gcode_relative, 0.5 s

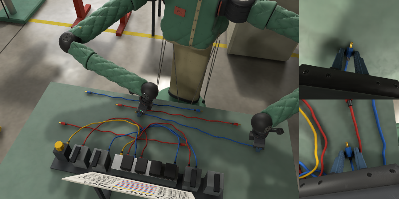R 609 -70 874, 5 -25 -97, -99 -17 0, 26. L 553 560 874, -3 26 -97, 99 10 0, 27. Base. Camera 1284 293 1991, -55 -25 -79, -41 91 0

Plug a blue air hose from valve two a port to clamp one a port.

T1 G91 G1 X0.3 Y-0.3 Z0.3 A0.0 B0.0 C0.0 S0.4
T2 G91 G1 X0.0 Y0.2 Z-0.5 A0.0 B0.0 C0.0 S0.0
